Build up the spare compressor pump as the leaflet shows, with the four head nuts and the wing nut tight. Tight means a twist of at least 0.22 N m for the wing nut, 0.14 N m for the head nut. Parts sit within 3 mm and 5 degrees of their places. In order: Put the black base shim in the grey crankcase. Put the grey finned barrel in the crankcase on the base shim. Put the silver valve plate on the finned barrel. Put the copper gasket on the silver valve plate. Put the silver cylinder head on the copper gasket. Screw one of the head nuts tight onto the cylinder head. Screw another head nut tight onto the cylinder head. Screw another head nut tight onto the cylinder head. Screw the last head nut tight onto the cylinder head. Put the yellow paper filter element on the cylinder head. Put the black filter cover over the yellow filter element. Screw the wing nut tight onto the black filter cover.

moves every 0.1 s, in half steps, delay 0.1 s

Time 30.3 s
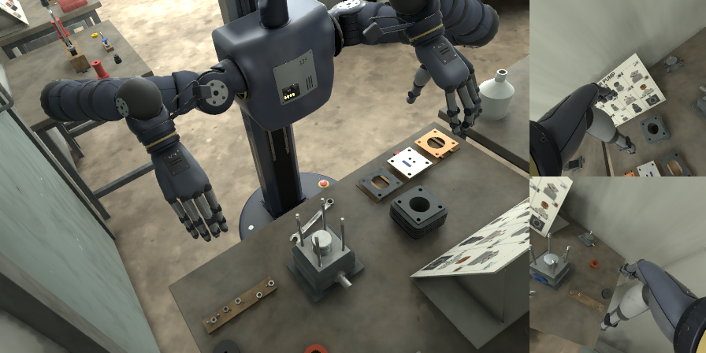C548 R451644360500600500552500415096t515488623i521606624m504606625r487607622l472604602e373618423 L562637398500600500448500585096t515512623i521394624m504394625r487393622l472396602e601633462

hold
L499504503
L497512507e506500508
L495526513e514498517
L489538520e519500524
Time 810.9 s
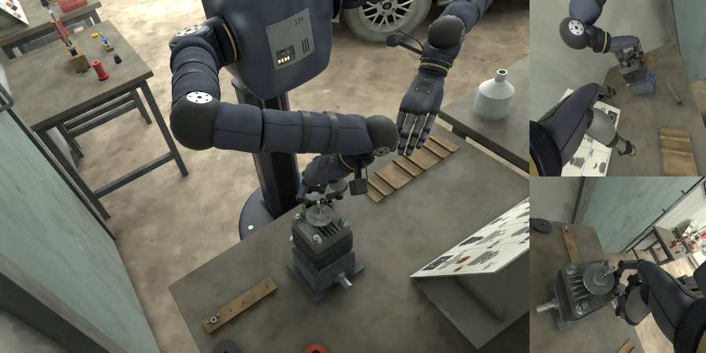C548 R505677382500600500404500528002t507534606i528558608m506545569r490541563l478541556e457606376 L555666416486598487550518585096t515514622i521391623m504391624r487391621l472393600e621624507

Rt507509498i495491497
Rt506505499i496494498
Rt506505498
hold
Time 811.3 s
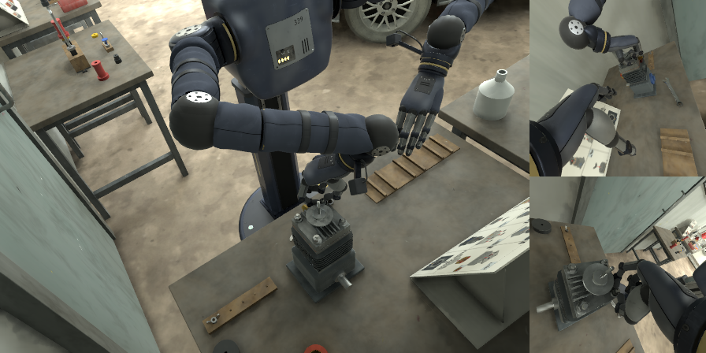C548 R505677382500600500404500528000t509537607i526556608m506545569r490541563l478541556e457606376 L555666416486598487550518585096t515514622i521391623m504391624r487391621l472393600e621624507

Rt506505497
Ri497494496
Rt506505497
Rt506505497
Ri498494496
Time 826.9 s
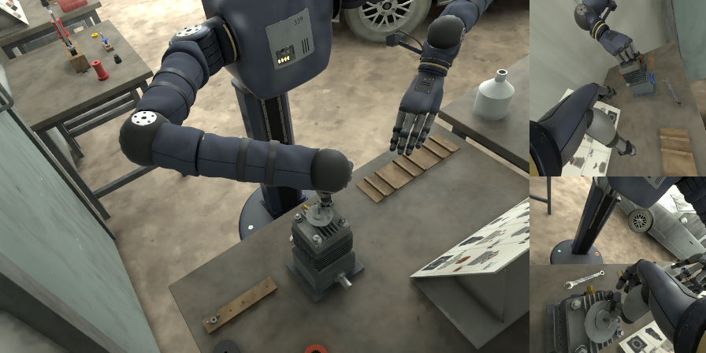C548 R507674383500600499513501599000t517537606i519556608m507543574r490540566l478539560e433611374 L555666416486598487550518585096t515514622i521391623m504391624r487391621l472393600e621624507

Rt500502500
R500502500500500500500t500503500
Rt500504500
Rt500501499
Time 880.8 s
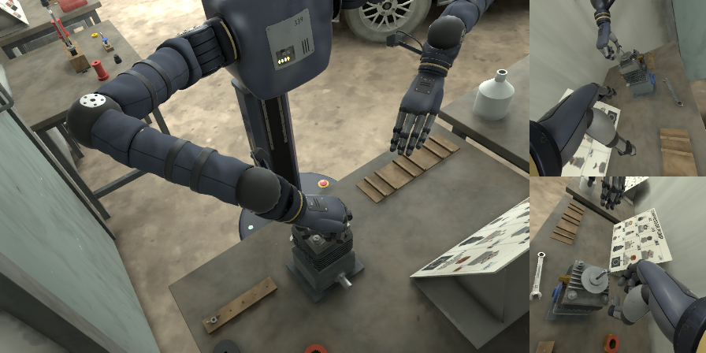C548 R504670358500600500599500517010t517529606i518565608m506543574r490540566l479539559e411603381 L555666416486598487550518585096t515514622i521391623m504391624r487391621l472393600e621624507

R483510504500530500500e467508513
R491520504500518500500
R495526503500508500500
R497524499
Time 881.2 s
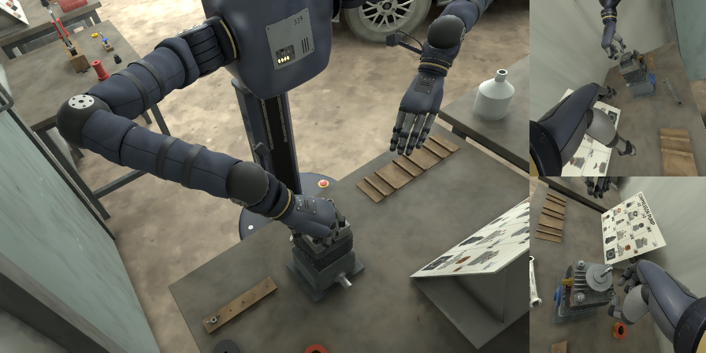C548 R501673358500600500600500499010t517529606i518565608m506543574r490540566l479539559e405605384 L555666416486598487550518585096t515514622i521391623m504391624r487391621l472393600e621624507

R500516500
R500508500
hold
hold
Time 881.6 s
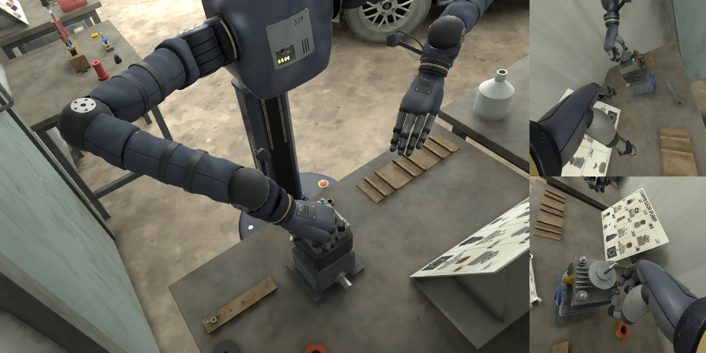C548 R500676358500600500600500499010t517529606i518565608m506543574r490540566l479539559e405606383 L555666416486598487550518585096t515514622i521391623m504391624r487391621l472393600e621624507

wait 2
R501500497500490500500
R499502496498480501500
R499502496
R501502497500496500500
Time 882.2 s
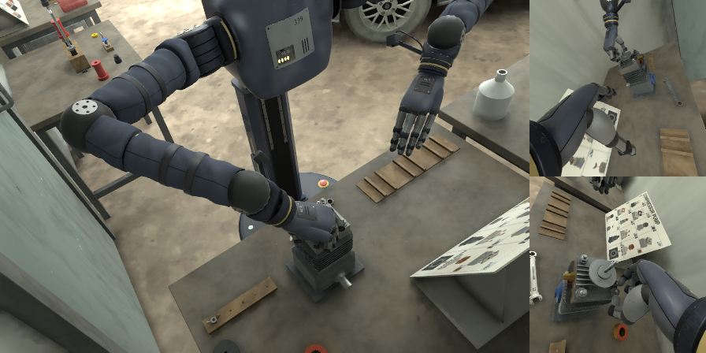C548 R500676358500600500600500506010t517529606i518565608m506543574r490540566l479539559e406607383 L555666416486598487550518585096t515514622i521391623m504391624r487391621l472393600e621624507

R500500500
hold
hold
hold
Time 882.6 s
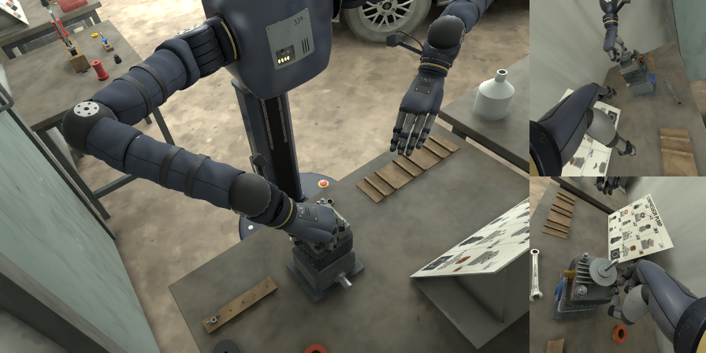C548 R500677358500600500600500508010t517529606i518565608m506543574r490540566l479539559e406608383 L555666416486598487550518585096t515514622i521391623m504391624r487391621l472393600e621624507

Rt500505500i501495500
hold
Ri500495500
Ri500495500
Rt500499500i500495500
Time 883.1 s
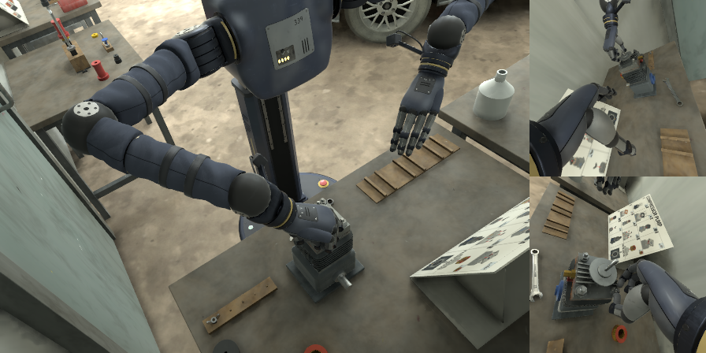C548 R500677358500600500600500508003t517533606i518560608m506543574r490540566l479539559e406608383 L555666416486598487550518585096t515514622i521391623m504391624r487391621l472393600e621624507

Rt500496500i500497500
Rt501501499i501497498m500500499r500500499
Rt501503498i501497497m500500497r500500497l500500498
Rt500504499i501496498
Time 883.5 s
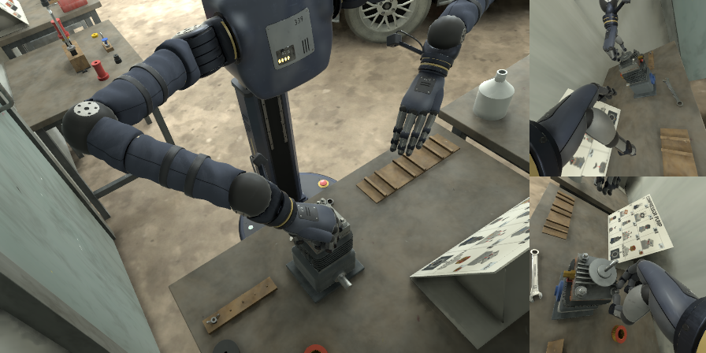C548 R501676358500600500600500508003t518532606i518557608m506543574r490540566l479539559e406607383 L555666416486598487550518585096t515514622i521391623m504391624r487391621l472393600e621624507

Rt500504499i501495498m500500497r500500497l500500497
Ri501494497m500500497r500500497
Rt500505498i501493497m500500497l500501498
Rt500506497i501492496m500500497r500501498l500501498
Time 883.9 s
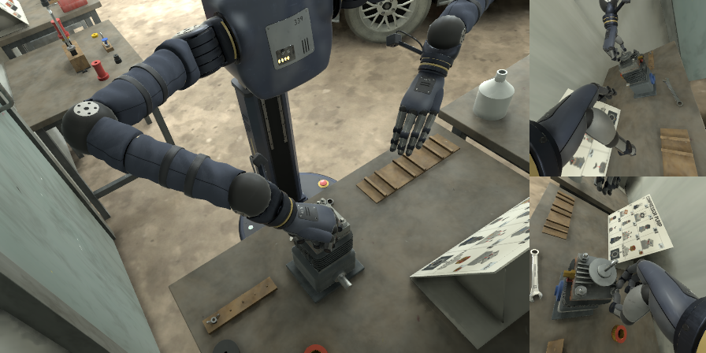C548 R501676357500600500600500508002t518533606i519558608m506543570r490540562l479540556e406607383 L555666416486598487550518585096t515514622i521391623m504391624r487391621l472393600e621624507

hold
Rt501508496i502491495m500501498r500501498l500501498
hold
Rt501509496i502490495m500501497r500501498l500501498
hold
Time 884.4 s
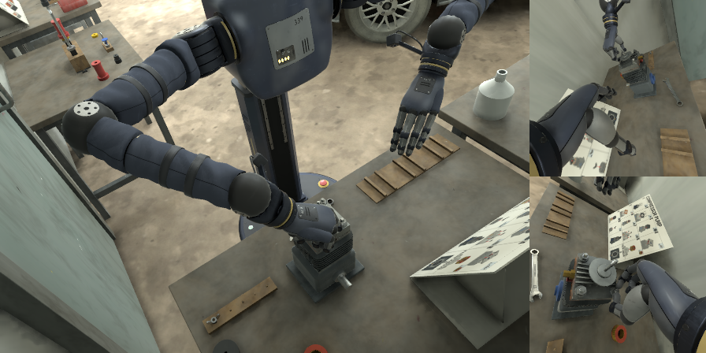C548 R501676357500600500600500508002t518534606i520558608m506544566r490541559l478541553e406607383 L555666416486598487550518585096t515514622i521391623m504391624r487391621l472393600e621624507

Rt500509495i500489494m500500498r499501498l500500498
hold
hold
hold
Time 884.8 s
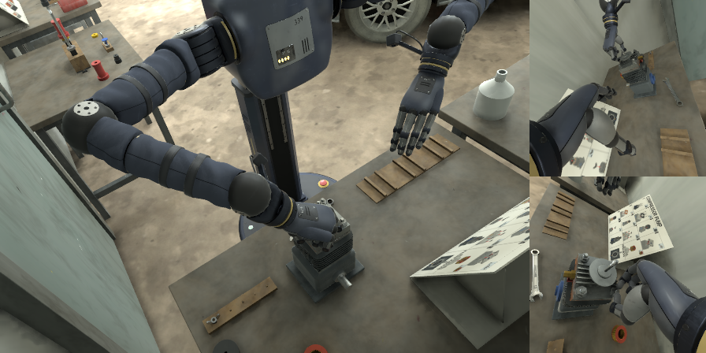C548 R501676358500600500600500508002t517534606i518557609m506545563r490543557l478541551e406607383 L555666416486598487550518585096t515514622i521391623m504391624r487391621l472393600e621624507

Ri502490494m500501499r500501499
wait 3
Rt501506497i501496497m500500501r500500501l500500501
Rt500499500i500504500m500500502r500499502l500499502
Rt499498500i501505500m500499503r500499503
Rt496498500i504503500l501499502
Rt492499500i507500500m500500502r500500502
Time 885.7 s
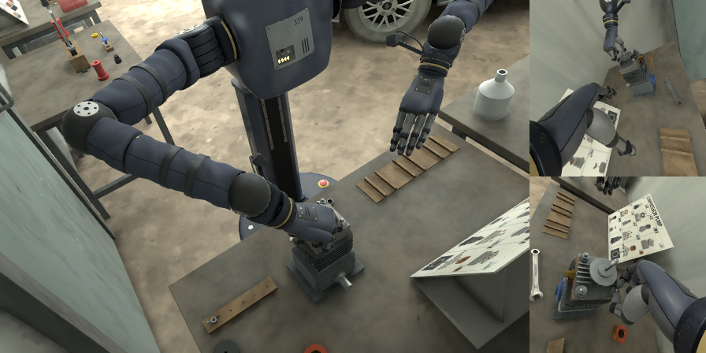C548 R500677358500600500600500508004t517533606i519560608m506545565r490542558l478541552e406608383 L555666416486598487550518585096t515514622i521391623m504391624r487391621l472393600e621624507

Rt491501500i509497500m500500502l501500501
Rt494502500i506496500m500500502r500500501l500500501
Rt499505499i500493499r500500501l500500501
Rt505510498i495490497m500500501
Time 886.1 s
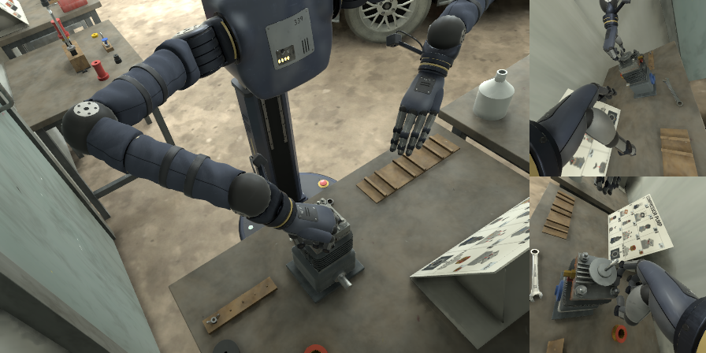C548 R500677357500600499600500508003t508533606i528559608m506545567r490542560l478540554e406608383 L555666416486598487550518585096t515514622i521391623m504391624r487391621l472393600e621624507

Rt508512496i494488495m500500501r500500501l501500501
Rt507507498i495492496
R495504503t505503499i496494497
Rt505501500m500500501
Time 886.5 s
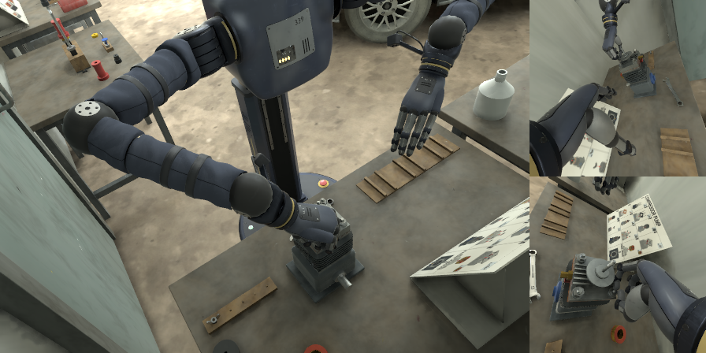C548 R501676357500600500600500507000t512543603i525551607m506545569r490542562l477540555e407607382 L556666416486598487549518585096t515514622i521391623m504391624r487391621l472393600e621624507

Ri498495497
Rt506501499
hold
Rt508502499
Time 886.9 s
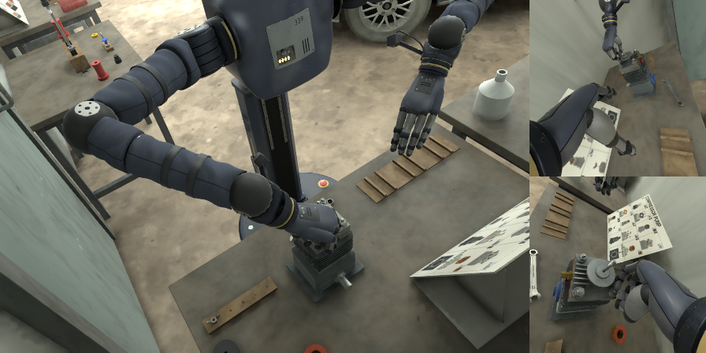C548 R501676357500600499600500508000t512543603i522552607m506545569r490542562l477540555e407607382 L555666416486598487549518585096t515514622i521391623m504391624r487391621l472393600e621624507

Rr500500501
hold
Rt503491504i498506501
Rt503490503i499509501l501500500
R495504503t503490503i500509501
R498502504t499494502i502505502
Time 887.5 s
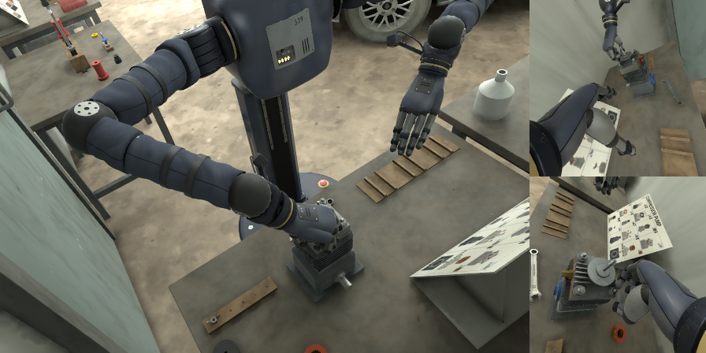C548 R500676357500600500600500508001t514535605i521558607m506545570r490542563l478540556e406607383 L555666416486598487550518585096t515514622i521391623m504391624r487391621l472393600e621624507

Rt495498501i505501502
Rt493501501i507498501
Rt494502500i506497500
Rt498504500i501495499
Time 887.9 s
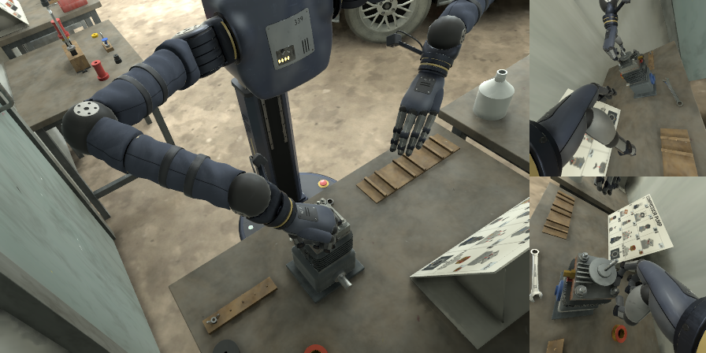C548 R500676357500600500600500508004t509533607i527560609m506545570r490542563l478540556e406608383 L555666416486598487550518585096t515514622i521391623m504391624r487391621l472393600e621624507

Rt503508498i496492497
Rt507511496i493489495
Rt509508497i495491495
Ri497492496
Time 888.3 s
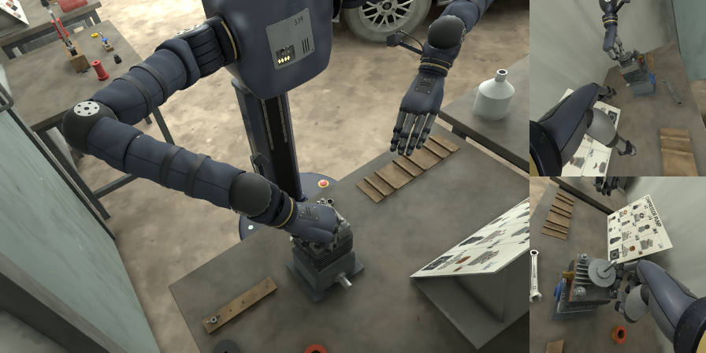C548 R501676357500600500600500508000t511541604i524554608m506545570r490542563l478540556e406607383 L555666416486598487549518585096t515514622i521391623m504391624r487391621l472393600e621624507

Ri498493496
Ri497492495
Rt506503499
hold
Rt506503498i496492494
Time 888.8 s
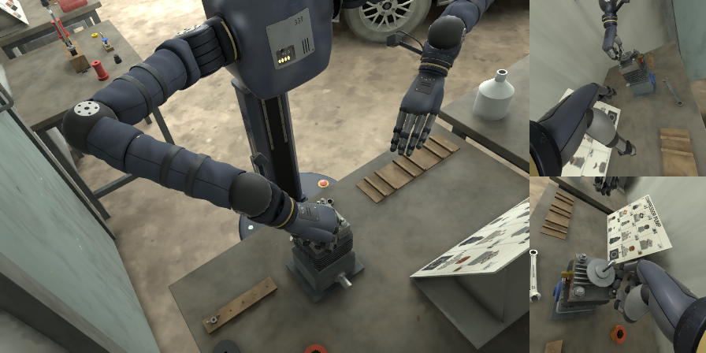C548 R501676357500600499600500508000t513542604i525554609m506545570r490542563l478540556e406607383 L555666416486598487549518585096t515514622i521391623m504391624r487391621l472393600e621624507

Rt506503498
Rt507503498
Rt503492503i500504501
Rt502492503i500507502
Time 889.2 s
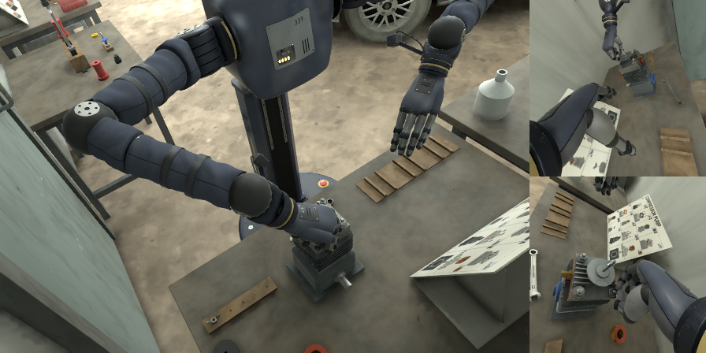C548 R501676357500600500600500508000t513541603i520553607m506545569r490542563l478540556e406607383 L555666416486598487550518585096t515514622i521391623m504391624r487391621l472393600e621624507

Rt502491503i501509502
R496500505t500495502i502507502
Rt496498500i504503501
Rt493500500i506498500
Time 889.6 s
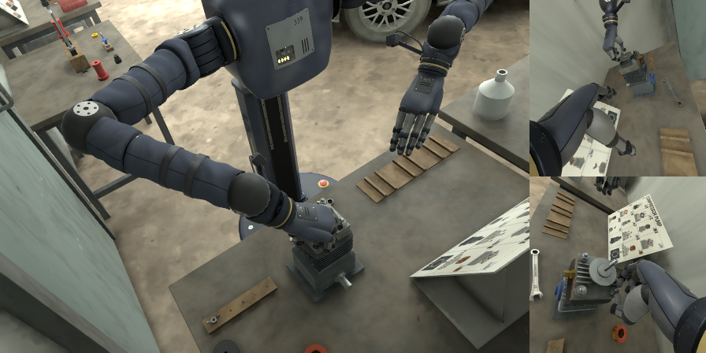C548 R500676358500600500600500508005t515532606i521561608m506545570r490542563l478540556e406607383 L555666416486598487550518585096t515514622i521391623m504391624r487391621l472393600e621624507

Rt493501500i507497500
Rt496503501i504496500
Rt501506499i498493498
Rt506510497i494490496
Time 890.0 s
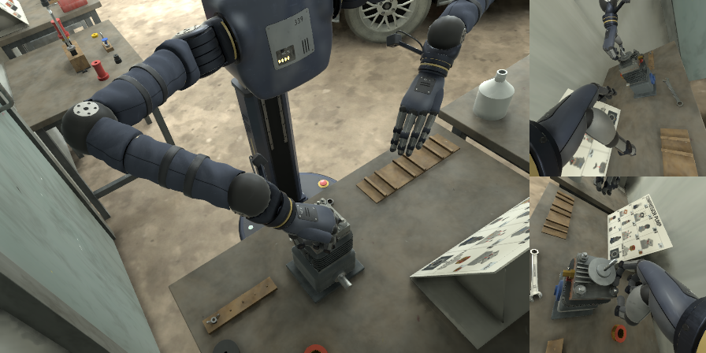C548 R500676357500600499600500508003t507533606i528558609m506545570r490542563l478540556e406607383 L555666416486598487550518585096t515514622i521391623m504391624r487391621l472393600e621624507

Rt508511496i494489495
Rt507506498i496493497
hold
hold
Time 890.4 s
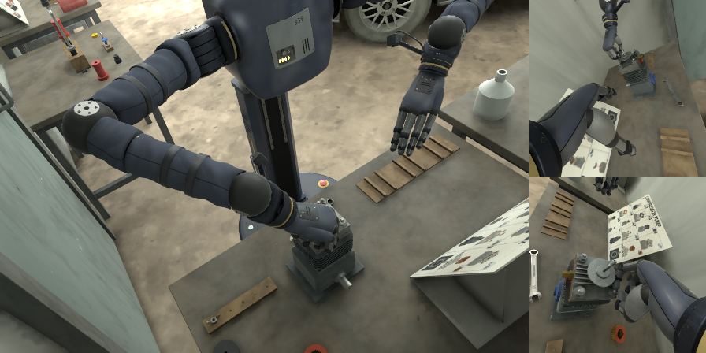C548 R501676357500600499600500508000t512542604i524552607m506545570r490542563l478540556e406607383 L555666416486598487549518585096t515514622i521391623m504391624r487391621l472393600e621624507

hold
Rt505502499i499495496
hold
Rt506502499
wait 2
Rt500491503i501505501
Rt499490503i502507501
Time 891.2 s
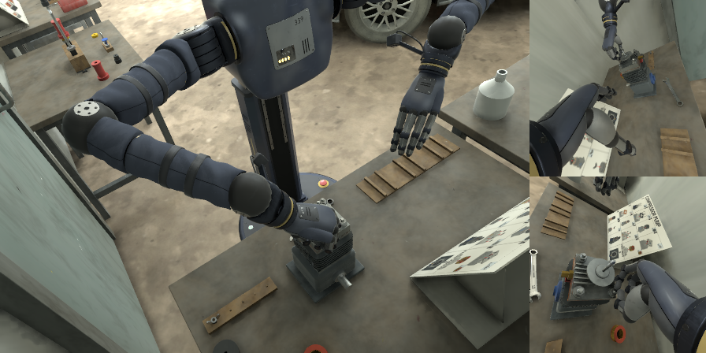C548 R501676357500600499600500508000t513542603i522553607m506545570r490542563l478540556e406607383 L555666416486598487550518585096t515514622i521391623m504391624r487391621l472393600e621624507

Rt498490503i502507501
Rt497496501i502504501
R500498500t496499501i503500501
Rt495501500i504498500
